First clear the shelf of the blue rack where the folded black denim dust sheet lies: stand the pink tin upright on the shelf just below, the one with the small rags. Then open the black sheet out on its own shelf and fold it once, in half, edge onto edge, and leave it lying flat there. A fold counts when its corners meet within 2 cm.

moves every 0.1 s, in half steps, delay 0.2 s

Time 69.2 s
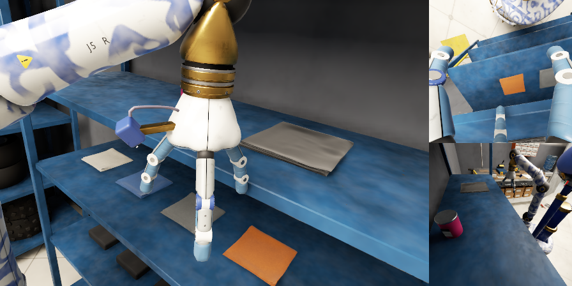C522 R497552324501600500489500599142t500418647i571541647m429541647e429533313

hold
R500496500
R500488500e500488500
R500478500e498476500
R500466500e498464500
R500456500e502460500
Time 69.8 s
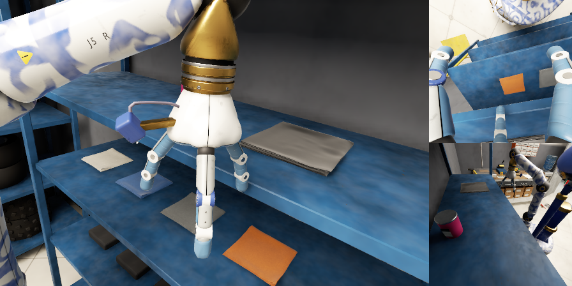C522 R497550324501600500489500599142t500418647i571541647m429541647e429532313

R500446500e506456500
R500446500e504456500
R500452500e500454500
R500454500e498456500
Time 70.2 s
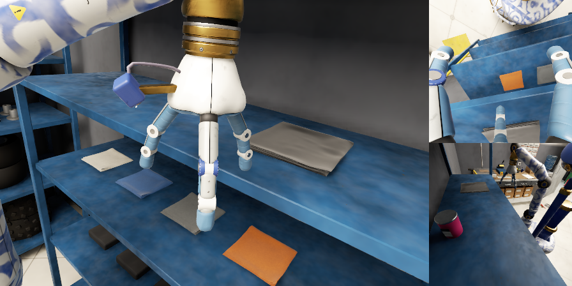C522 R497539324501600500489500599142t500418647i571541647m429541647e430521313

R500454500e500456500
R500454500e500454500
R500456500e500454500
R500456500e500456500
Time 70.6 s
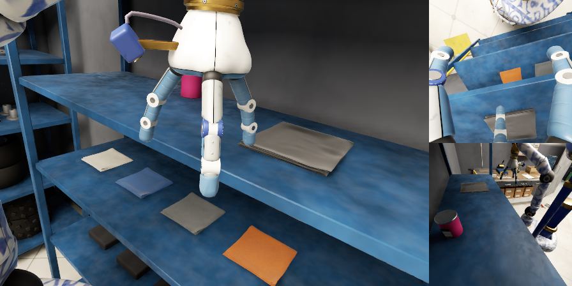C522 R497529324501600500489500599142t500418647i571541647m429541647e430511313

R500456498e500456500
R500456498e500456500
R500454500e500456500
R500454500e500456500
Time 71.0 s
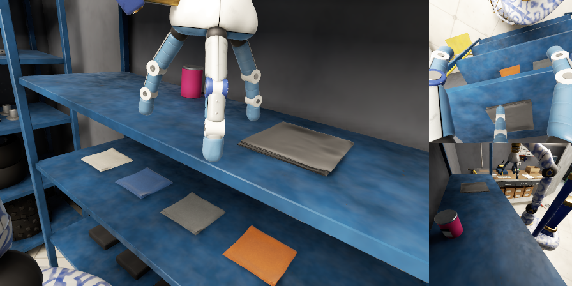C522 R497521324501600500489500599142t500418647i571541647m429541647e430504313

R500456500e500456500
R500456500e500458500
R500454500e500456500
R500458500e498454500
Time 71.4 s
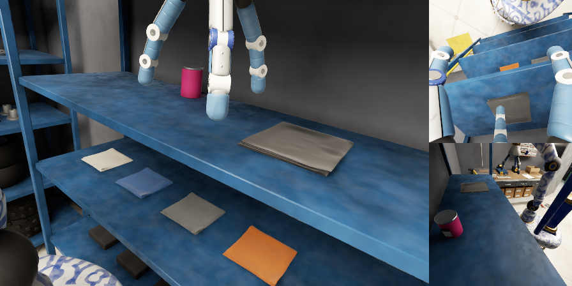C522 R497510324501600500489500599142t500418647i571541647m429541647e430492313

R500468500e494456500
R500478500e494470500
Re498486500
hold
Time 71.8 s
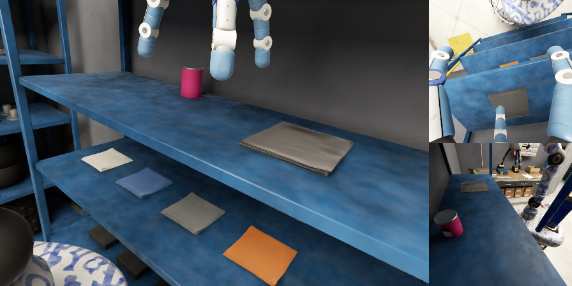C522 R497504324501600500489500599142t500418647i571541647m429541647e429485313

hold
R502512524504508496500t500502500i498499500m502499500
R502526550511516493500t500508500i493496500m507496500
R502540572517522489500t500512500i490494500m510494500
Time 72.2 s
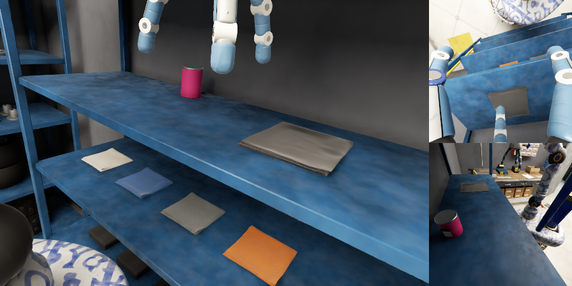C522 R497504326502600501491499600142t500419647i570541647m430541647e428484313

R503548585521526486500t500511500i491495500m509495500
R503548587528528478500t500504501i497498501m503498501
R502544582536526473500t500512502i482490502m518489502
R498540578544524471500t500498499i498499499m502499499
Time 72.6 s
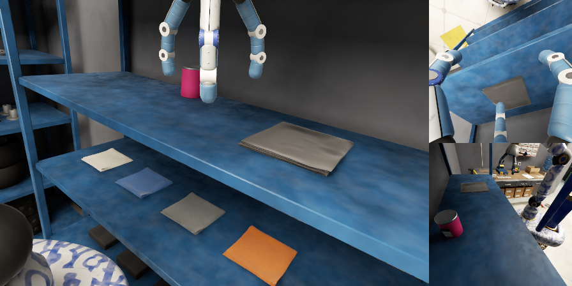C522 R498514343513598514508485599123t500431647i560535647m440535647e419484312

R494536578550524472500t500499498
R492530582554526478500t500498499i501500499m499501499
R487524585555524486500t500501499i503502499m497502499
R485520591552522502500t500501500
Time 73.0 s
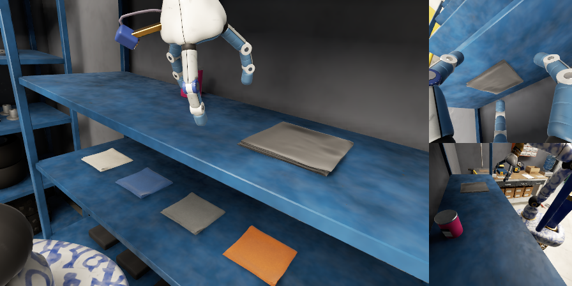C522 R498522360535585541519451585116t500432647i556532647m444532647e402489309

R483514595545522518500
R478508601536522533500i502501500m498501500
R474502604529520540500
R472498606525522542500
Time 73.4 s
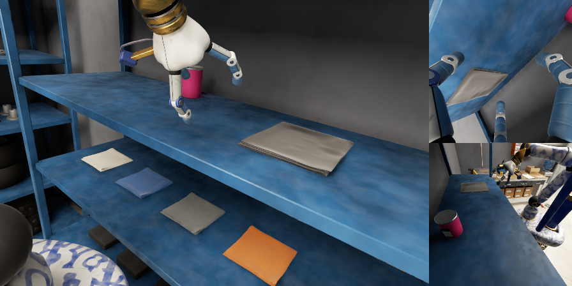C522 R494525381535573559539431562117t500433647i557533647m443533647e400489309

R471498608521524542500e538488529
R469500610517526539500e536488531
R469498610517526535500e538490529
R469498608515528533500
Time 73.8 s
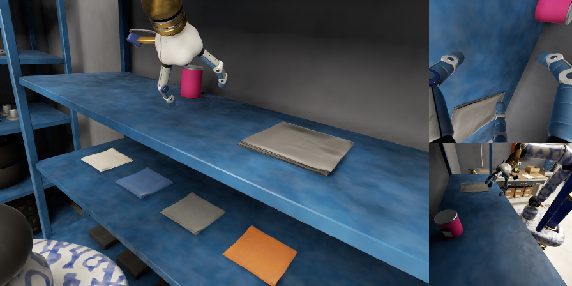C522 R487525404524573564567440543118t500433647i558534647m442534647e408487315

R470498606514530531500
R469498608516532527500
R470498606518532525500
R473496588519526520500e536498523
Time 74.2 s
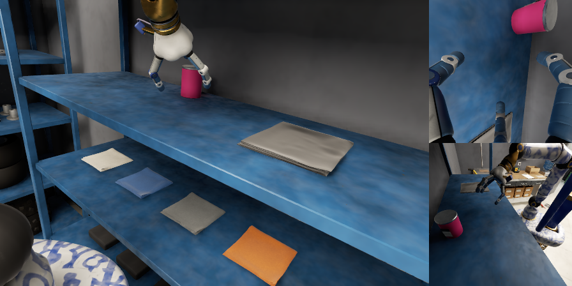C522 R481525423522573565585453524118t500433647i558534647m442534647e415485319

R481494565519520512500e519500518
R487494535514512505500
hold
hold
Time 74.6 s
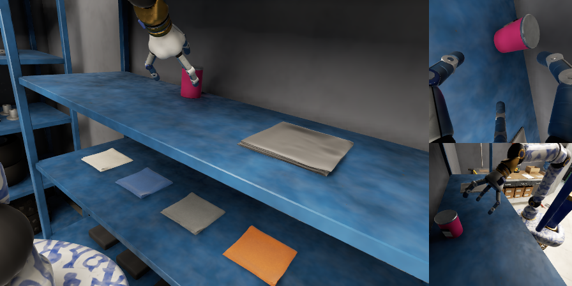C522 R476525440525568569593462503118t500433647i558534647m442534647e423485324

hold
R505502514
R508500529e531500516
R511496535502498500500e505504535
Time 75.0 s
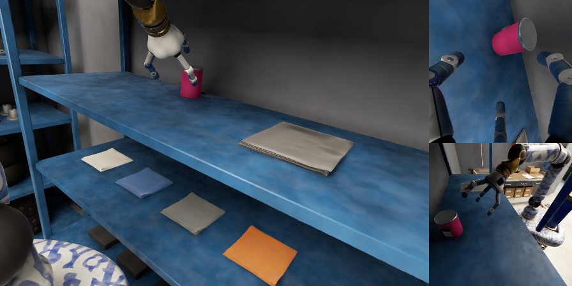C522 R476525441526567570593462502118t500433647i558534647m442534647e423485324

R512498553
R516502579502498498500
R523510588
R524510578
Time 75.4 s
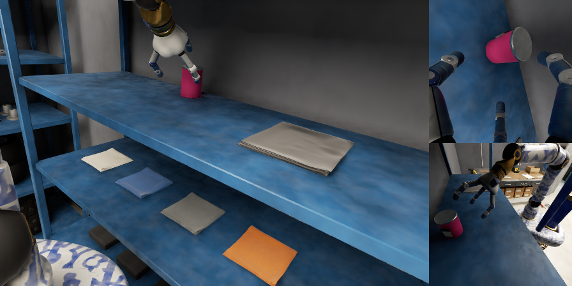C522 R479526453525567570593463503118t500433647i558534647m442534647e422488339

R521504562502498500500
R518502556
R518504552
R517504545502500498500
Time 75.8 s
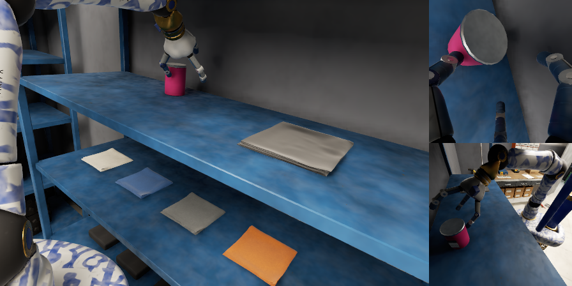C522 R483528468524568570593463504119t500432646i558534647m442534647e424496356

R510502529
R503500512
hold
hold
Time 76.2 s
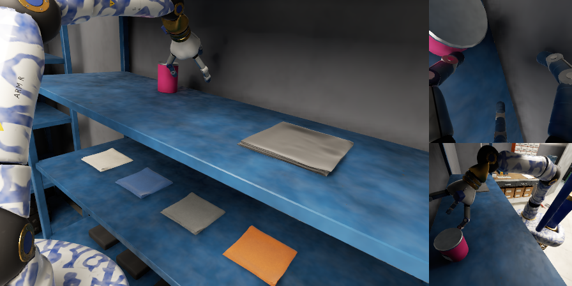C522 R486529474524567570593463504118t500433647i558534647m442534647e426500363

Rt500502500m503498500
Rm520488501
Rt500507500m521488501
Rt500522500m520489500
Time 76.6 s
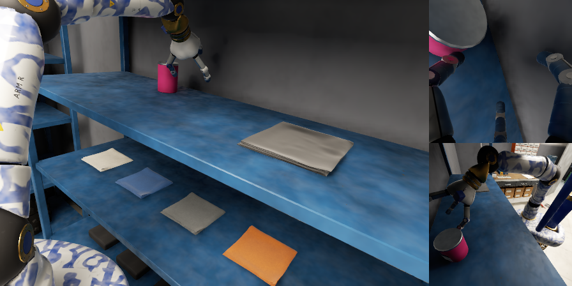C522 R485529474524567570593463504114t500434647i558534647m447531647e426500363

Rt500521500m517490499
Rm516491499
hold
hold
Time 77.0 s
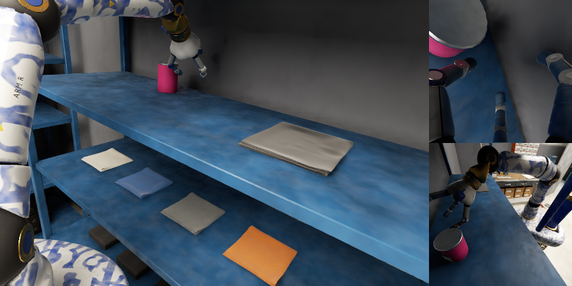C522 R485529474524567570593463504081t500455647i558534647m470517647e426500363

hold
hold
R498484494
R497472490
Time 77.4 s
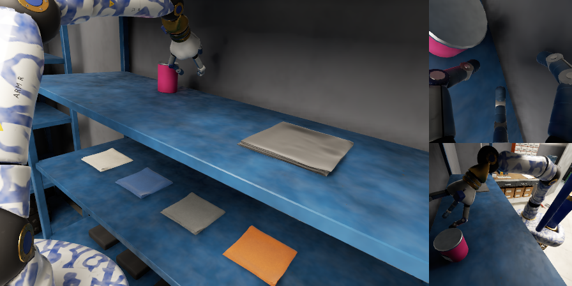C522 R485529474524567570593463504076t500457647i558534647m477514647e426500363

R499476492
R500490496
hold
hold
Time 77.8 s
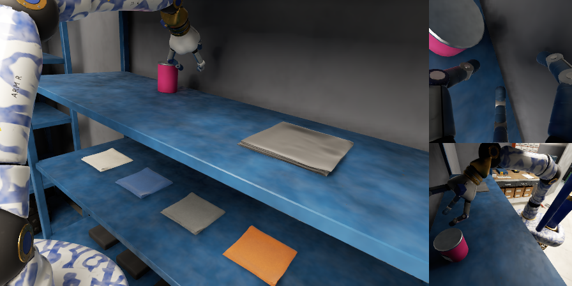C522 R485525473524567570593463504076t500457647i558534647m477513647e426499362

hold
hold
R494498479t500492500i486492500m479512500
R481496456t500487500i491495500m474515500
R463496439500498500500t500483500i498499500m472516500
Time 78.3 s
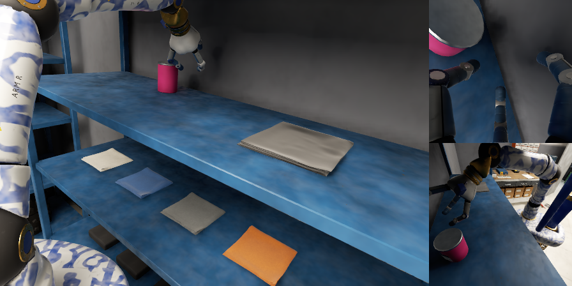C522 R485525472524567570593463504077t500455647i556532647m474515647e425498360

R446500444500494500500t500483500i508505500m479512499e482462420
R427504478498488502500e488476445
R420506518498484502500e493494485
R428510545498486500500e495506516
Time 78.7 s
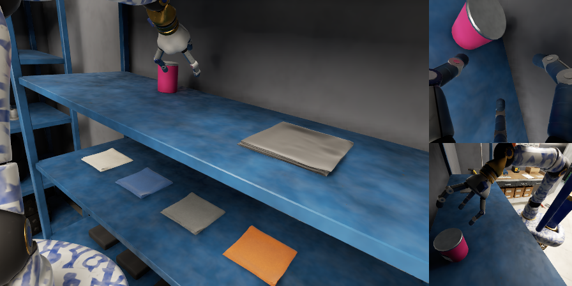C522 R474524462521566572592462508113t500435647i556532647m444532647e421491346

R448510550498488500500e500514530
R472508550e503520540
R492508552500496500500e500526552
R504508552e498532556
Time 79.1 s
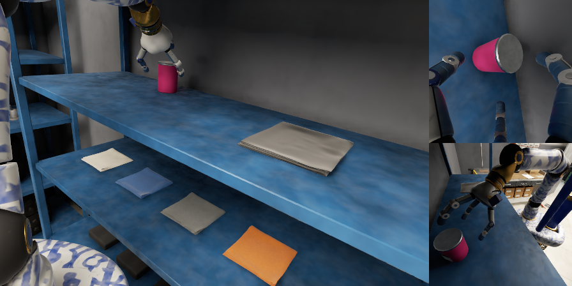C522 R462527472515567573591463516117t500433647i557533647m442533647e420493352

R508506551e504534556
R510506547e510534549
R509506539
R504504524
